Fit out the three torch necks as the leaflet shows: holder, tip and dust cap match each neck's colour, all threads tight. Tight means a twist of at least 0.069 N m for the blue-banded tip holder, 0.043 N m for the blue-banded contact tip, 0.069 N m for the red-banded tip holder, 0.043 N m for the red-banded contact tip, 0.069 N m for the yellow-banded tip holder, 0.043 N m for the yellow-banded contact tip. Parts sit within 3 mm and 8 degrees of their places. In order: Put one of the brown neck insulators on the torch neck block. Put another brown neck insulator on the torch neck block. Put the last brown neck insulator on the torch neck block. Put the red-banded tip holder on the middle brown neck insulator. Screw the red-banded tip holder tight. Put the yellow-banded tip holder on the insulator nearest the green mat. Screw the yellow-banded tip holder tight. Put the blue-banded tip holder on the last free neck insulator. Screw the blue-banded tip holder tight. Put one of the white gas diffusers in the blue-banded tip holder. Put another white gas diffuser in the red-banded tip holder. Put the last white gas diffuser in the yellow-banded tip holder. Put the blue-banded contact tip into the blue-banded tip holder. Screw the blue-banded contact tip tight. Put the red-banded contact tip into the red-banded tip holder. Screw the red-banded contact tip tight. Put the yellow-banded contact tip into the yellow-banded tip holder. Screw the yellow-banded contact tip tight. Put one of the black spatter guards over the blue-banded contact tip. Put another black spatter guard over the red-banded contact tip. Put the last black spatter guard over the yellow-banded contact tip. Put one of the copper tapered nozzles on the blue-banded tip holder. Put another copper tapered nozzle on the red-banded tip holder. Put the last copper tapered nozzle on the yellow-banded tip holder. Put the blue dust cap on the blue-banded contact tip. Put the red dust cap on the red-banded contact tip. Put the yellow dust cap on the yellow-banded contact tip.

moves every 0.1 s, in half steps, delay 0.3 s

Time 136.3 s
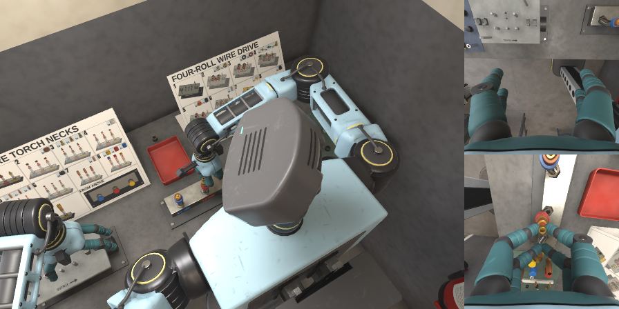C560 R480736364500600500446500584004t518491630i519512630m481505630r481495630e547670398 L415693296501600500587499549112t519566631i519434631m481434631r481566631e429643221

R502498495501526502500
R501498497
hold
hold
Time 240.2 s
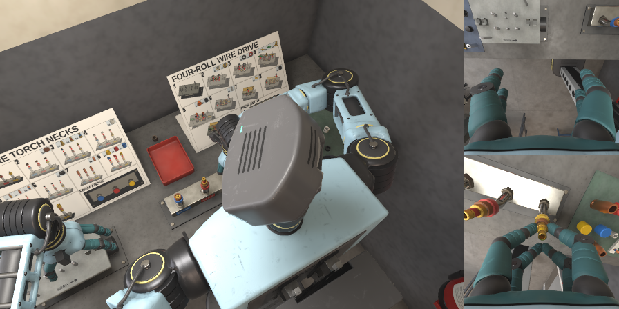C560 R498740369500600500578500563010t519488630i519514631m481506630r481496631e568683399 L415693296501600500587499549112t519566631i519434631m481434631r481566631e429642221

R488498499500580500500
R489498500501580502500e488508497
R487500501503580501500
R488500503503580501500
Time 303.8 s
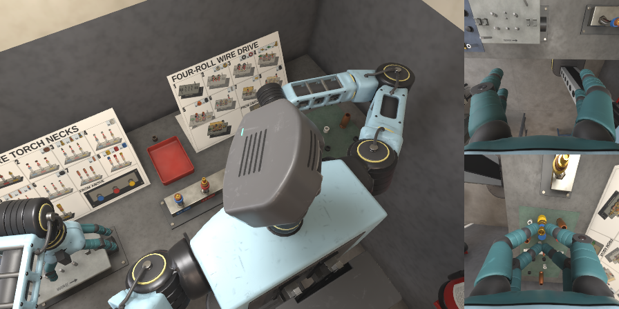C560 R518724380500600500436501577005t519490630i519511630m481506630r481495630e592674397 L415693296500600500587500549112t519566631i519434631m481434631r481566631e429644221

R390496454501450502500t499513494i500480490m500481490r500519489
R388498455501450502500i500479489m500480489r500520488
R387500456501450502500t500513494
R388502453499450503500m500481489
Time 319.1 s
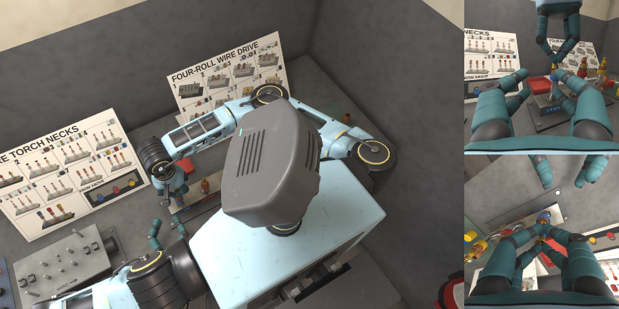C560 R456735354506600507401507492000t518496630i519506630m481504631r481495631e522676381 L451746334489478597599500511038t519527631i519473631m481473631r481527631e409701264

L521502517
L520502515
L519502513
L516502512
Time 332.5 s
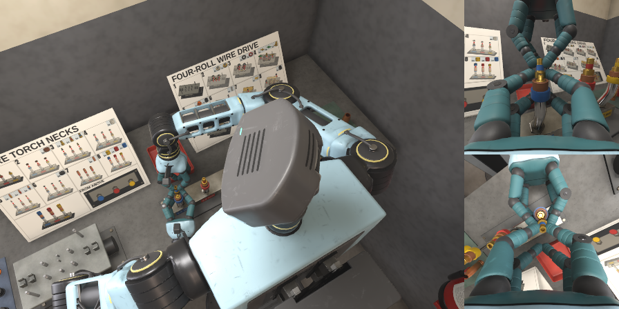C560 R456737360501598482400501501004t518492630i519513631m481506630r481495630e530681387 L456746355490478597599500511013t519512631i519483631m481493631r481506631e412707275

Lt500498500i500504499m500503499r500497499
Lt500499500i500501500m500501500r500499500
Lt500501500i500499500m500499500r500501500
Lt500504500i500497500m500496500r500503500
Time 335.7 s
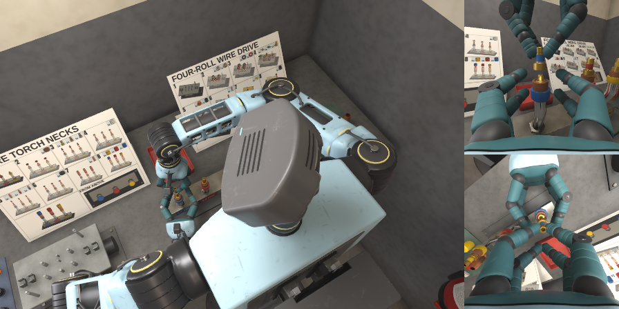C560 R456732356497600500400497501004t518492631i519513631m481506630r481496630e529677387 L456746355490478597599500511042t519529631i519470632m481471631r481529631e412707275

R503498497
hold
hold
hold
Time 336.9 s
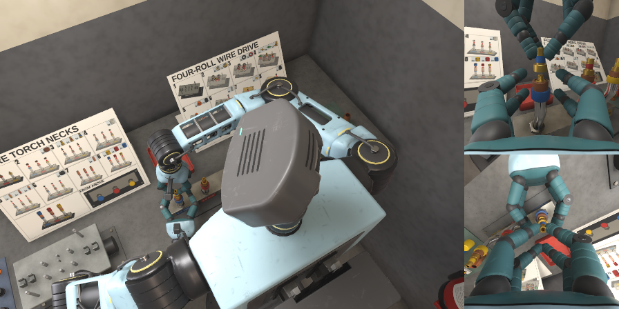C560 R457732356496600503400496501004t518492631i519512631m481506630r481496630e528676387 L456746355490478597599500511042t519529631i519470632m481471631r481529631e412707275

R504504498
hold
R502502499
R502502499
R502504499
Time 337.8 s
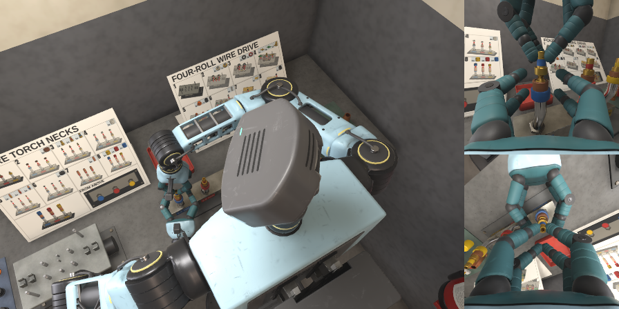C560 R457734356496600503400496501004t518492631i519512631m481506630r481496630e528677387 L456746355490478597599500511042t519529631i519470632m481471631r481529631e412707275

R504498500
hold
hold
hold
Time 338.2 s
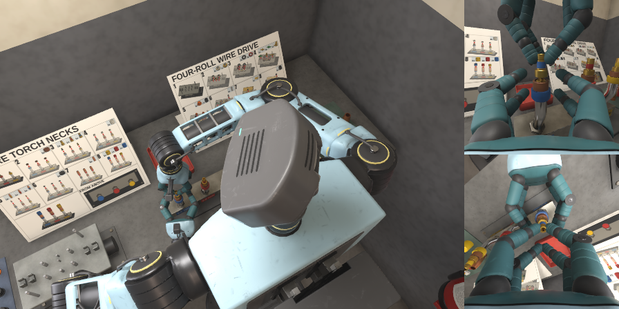C560 R457734355496600503400496501004t518492630i519513631m481506630r481496630e528677387 L456746355490478597599500511042t519529631i519470632m481471631r481529631e412707275

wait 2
R504498500 L504498494
L504498489
L505500481
L506500473
L508500464
L508500455
L510498448
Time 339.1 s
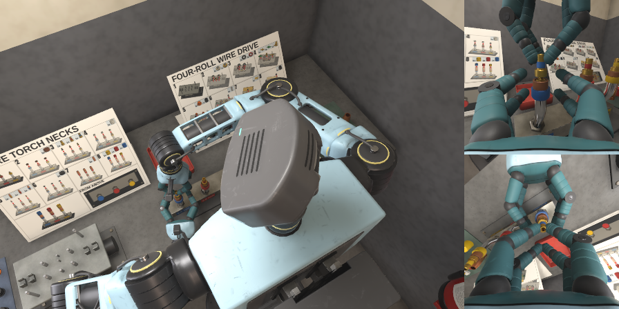C560 R457734355496600503400496501004t518492630i519513631m481506630r481496630e528677387 L456746353490478597599500511042t519529631i519470632m481471631r481529631e412706274

L510498443
L510498443
L511498445
L508500453
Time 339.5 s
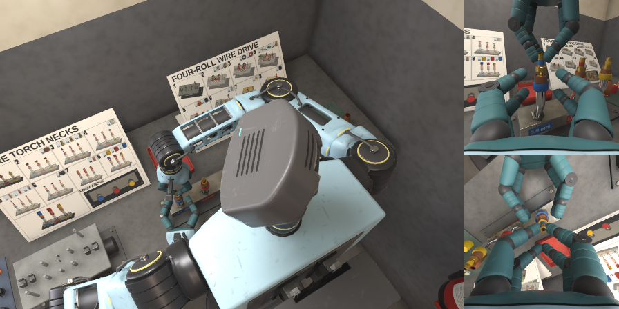C560 R457734355496600503400496501004t518492630i519513631m481506630r481496630e528677387 L457746346490478597599500511042t519529631i519470632m481471631r481529631e412706270

L506498460
L507498471
L506498478
hold
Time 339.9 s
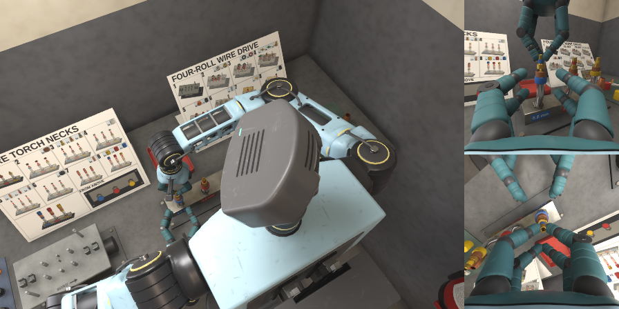C560 R457734355496600503400496501004t518492630i519513631m481506630r481496630e529677387 L458746337490478597599500511042t519529631i519470632m481471631r481529631e412705267

hold
hold
hold
R504498500500502500500
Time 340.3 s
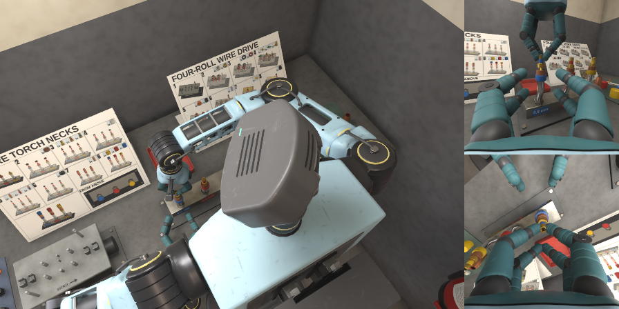C560 R457734355496600503400496501004t518492630i519513631m481506630r481496630e529677387 L458746334490478597599500511042t519529631i519470632m481471631r481529631e412705265

R506498499500516500500t500511495r500517490
R511500500500530500500
R513502499500544500500
R512502497500548500500
R512502497500550500500t500510496i500478489m500483491r500516491
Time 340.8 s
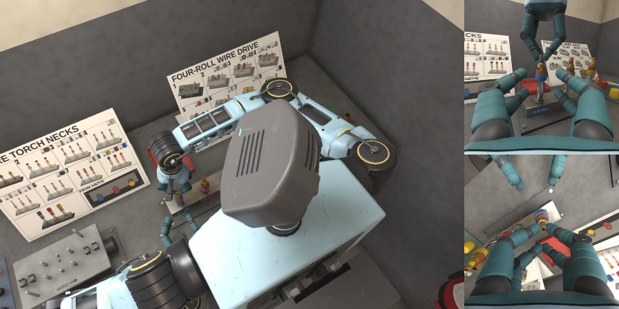C560 R457734355496600503401496510004t519492630i519513631m481506630r481496630e529677387 L458746334490478597599500511042t519529631i519470632m481471631r481529631e412705265

R512502497500552500500
R513502494500552500500
R513502494500552500500
R513502494500552500500
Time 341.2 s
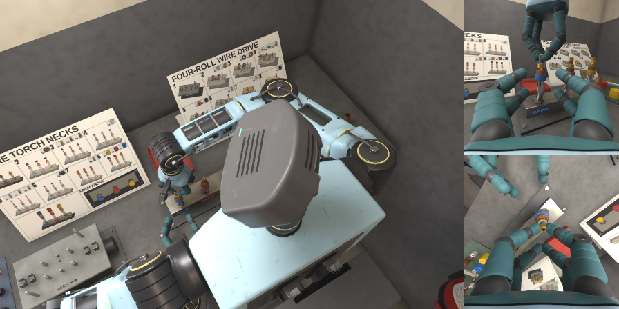C560 R458734355497600504407496537004t519492631i519512631m481506630r481496630e529678387 L458746334490478597599500511042t519529631i519470632m481471631r481529631e412705265

R510502493500552500500
R510502493500552500500 L504498498
R510502493500550500500
R510500493500550500500
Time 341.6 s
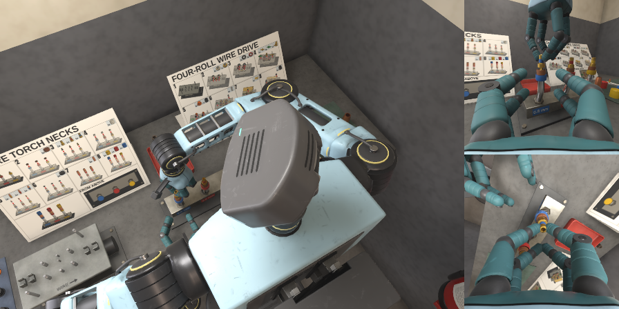C560 R459734354498600504422496562004t519492631i519512631m481506630r481496630e529679387 L458746334490478597599500511042t519529631i519470632m481471631r481529631e412705265

R509500492499550498500
R509502492499552498500
R509502490500552500500
R507502490502552499500
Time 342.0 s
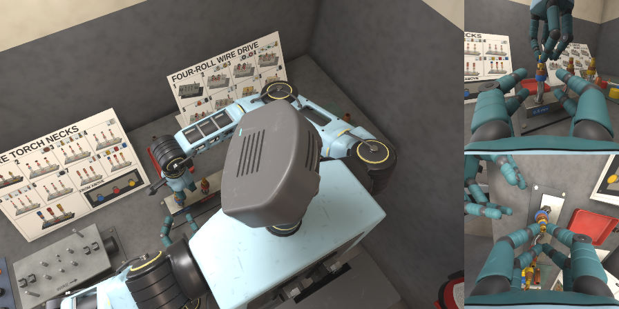C560 R460734353499600504439496579004t519492631i519512631m481506630r481496630e529679386 L458746334490478597599500511042t519529631i519470632m481471631r481529631e412705265

R507500490502552499500
R507502490500552500500
R505502491500552500500
R504502489500552500500
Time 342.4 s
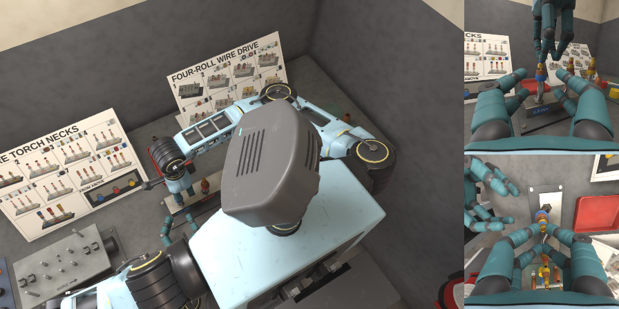C560 R460734352501600505464496593004t519492631i519512631m481506630r481496630e528680385 L458746334490478597599500511042t519529631i519470632m481471631r481529631e412705265

R504500489500552500500
R504502489500552500500
R502500490499552498500
R502502490499552498500
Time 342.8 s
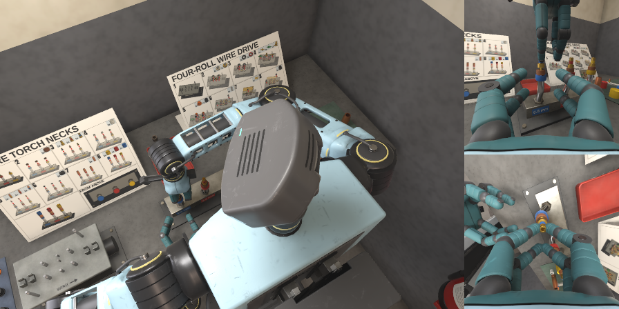C560 R460734351502600504491496600004t519492631i519512631m481506630r481496630e527681384 L458746334490478597599500511042t519529631i519470632m481471631r481529631e412705265

R502502490500550500500
R500502491500550500500
R500500491500552500500
R500500491500552500500
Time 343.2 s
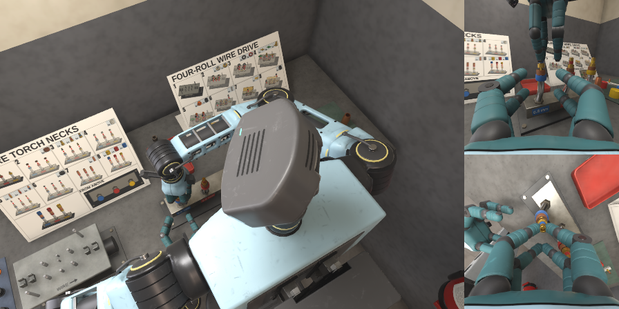C560 R460734349503600503520496598004t519492631i519512631m481506630r481496630e526682383 L458746334490478597599500511042t519529631i519470632m481471631r481529631e412705265

R499502492500552500500
R499502492500552500500
R499502492500552500500
R497500493500552500500
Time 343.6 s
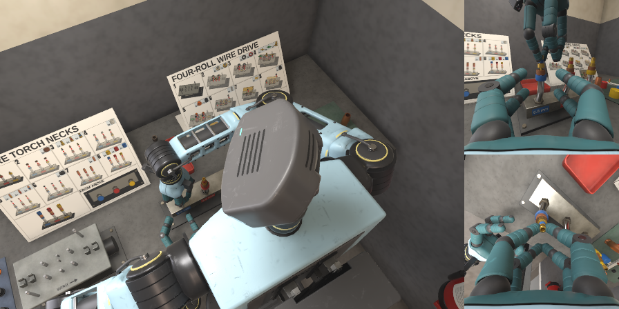C560 R460734348504600502546496588004t519492631i519512631m481506630r481496630e525683382 L458746334490478597599500511042t519529631i519470632m481471631r481529631e412705265

R497500493500552500500
R497502493500550500500
R495502493500550500500
R496500495500550500500
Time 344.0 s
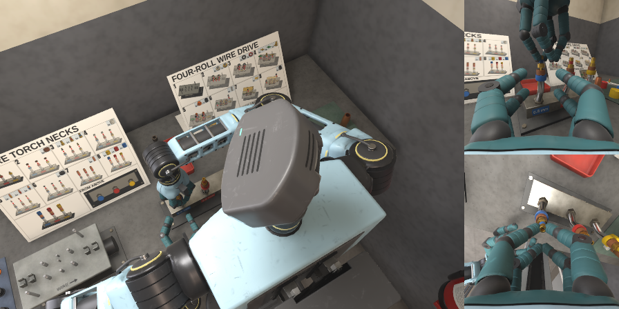C560 R459734347504600501572496569004t519492631i519512631m481506630r481496630e525684381 L458746334490478597599500511042t519529631i519470632m481471631r481529631e412705265

R496500495500548500500
R498500496500536500500
hold
hold
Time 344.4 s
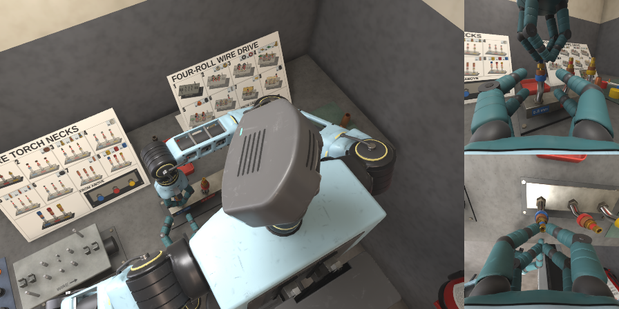C560 R458734347505600500587496550004t519492631i519512631m481506630r481496630e524685380 L458746334490478597599500511042t519529631i519470632m481471631r481529631e412705265

hold
hold
R502500499498504501500
R499500498498516501500
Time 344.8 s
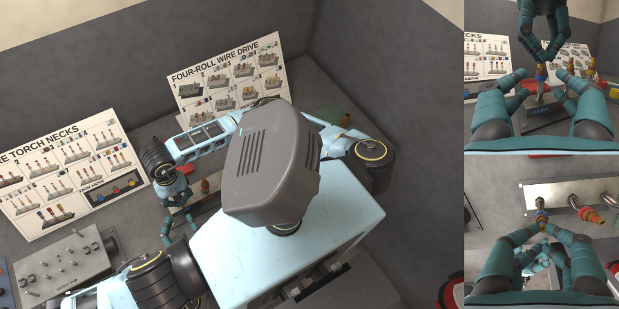C560 R457734347505600500591496542004t519492631i519512631m481506630r481496630e524686380 L458746334490478597599500511042t519529631i519470632m481471631r481529631e412705265

R497502497498530501500
R497502497500542500500
R495500498500548500500
R495500498500550500500
R495502498500550500500
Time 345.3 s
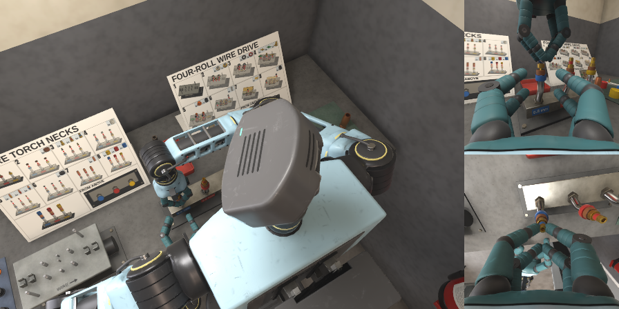C560 R457734346504600498594497533004t519492631i519512631m481506630r481496630e524686379 L458746334490478597599500511042t519529631i519470632m481471631r481529631e412705265

R496502500500550500500
R494500501500550500500
R494500501500550500500
R494502501500550500500
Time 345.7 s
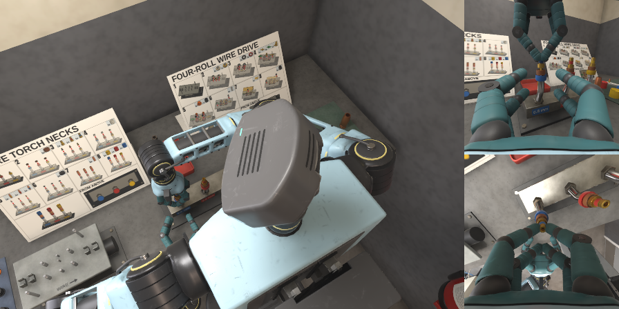C560 R455734346504600498600496506004t519492631i519512631m481506630r481496630e523687378 L458746334490478597599500511042t519529631i519470632m481471631r481529631e412705265

R495502502500550500500
R495500502500550500500
R495500504498550501500
R495502504498550501500
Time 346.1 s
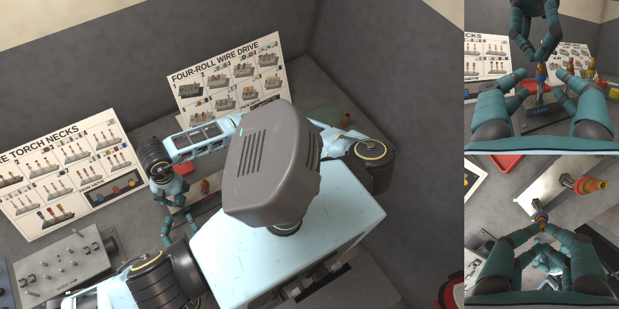C560 R454734347503600497598496478004t518492631i519512631m481506630r481496630e523688378 L458746334490478597599500511042t519529631i519470632m481471631r481529631e412705265

R495502504498550501500
R495500504500550500500
R498500505500550500500
R498502505500550500500
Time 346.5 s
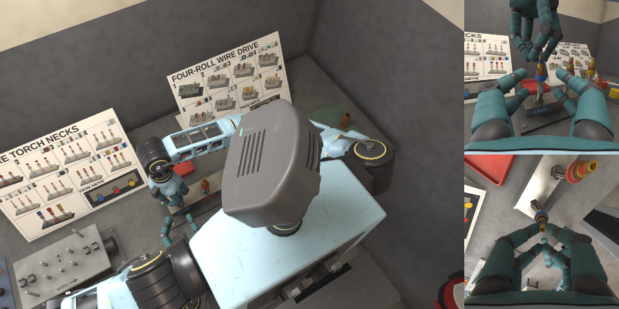C560 R453734347502600495588496452004t518492631i519512631m481506630r481496630e523689377 L458746334490478597599500511042t519529631i519470632m481471631r481529631e412705265

R498502505500550500500
R498500505500550500500
R499500507500550500500
R499502507500550500500
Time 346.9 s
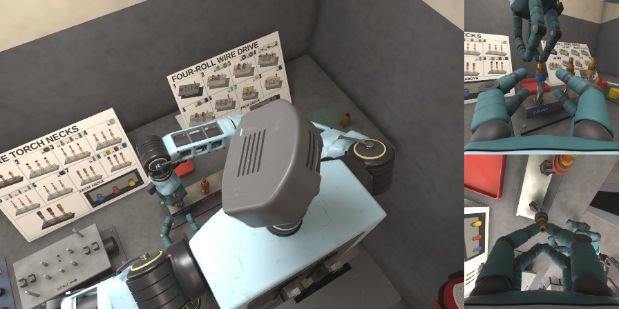C560 R452734348501600495569496428004t518492631i519512631m481506630r481496630e523690377 L458746334490478597599500511042t519529631i519470632m481471631r481529631e412705265

R499502507500550500500
R501500508500550500500
R501500508501550502500
R501502508501550502500
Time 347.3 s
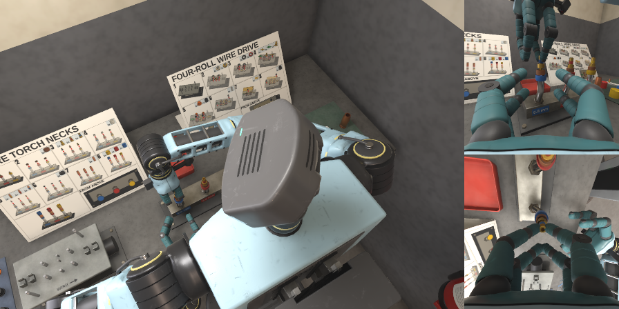C560 R451734349500600495546495411004t518492631i519512631m481506630r481496630e523691377 L458746334490478597599500511042t519529631i519470632m481471631r481529631e412705265

R501502508500550500500
R503500507500550500500
R503500507500550500500
R503502507500550500500
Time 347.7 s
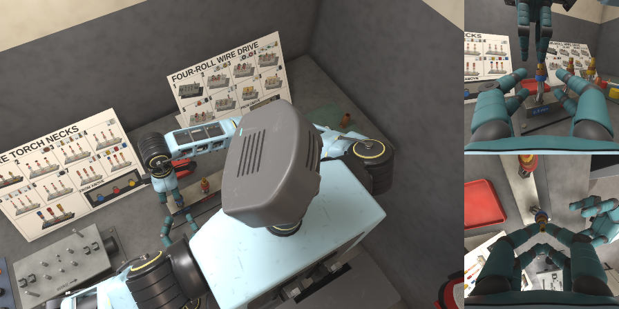C560 R451734351498600495523496403004t518492631i519512631m481506630r481496630e524692377 L458746334490478597599500511042t519529631i519470632m481471631r481529631e412705265

R504502509500550500500
R506500508500550500500
R506500508500550500500
R506502508500550500500
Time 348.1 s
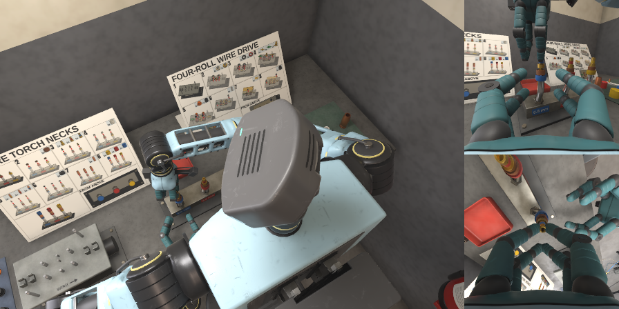C560 R451734352497600496492496400004t518492631i519512631m481506630r481496630e525694377 L458746334490478597599500511042t519529631i519470632m481471631r481529631e412705265

R508500508501550502500
R508500508501550502500
R508502508500550500500
R507502506500546500500
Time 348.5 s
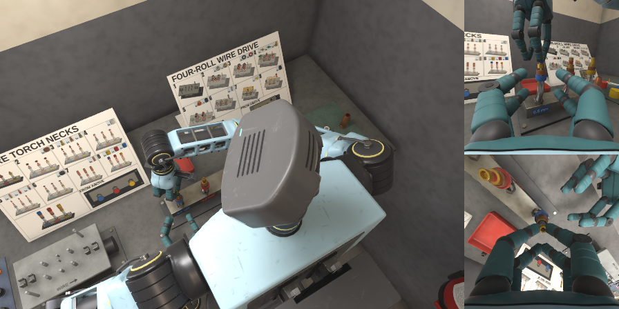C560 R452734353496600497465496407004t518492631i519512631m481506630r481496630e526695377 L458746334490478597599500511042t519529631i519470632m481471631r481529631e412705265

R506502504500534500500
hold
hold
hold
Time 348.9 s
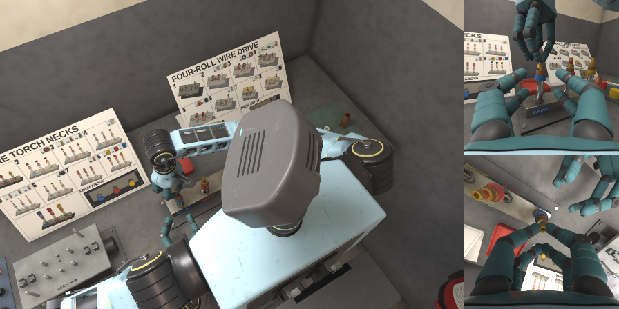C560 R452734354496600497444495417004t518492631i519512631m481506630r481496630e527697376 L458746334490478597599500511042t519529631i519470632m481471631r481529631e412705265

hold
R502498499500500500500
hold
hold
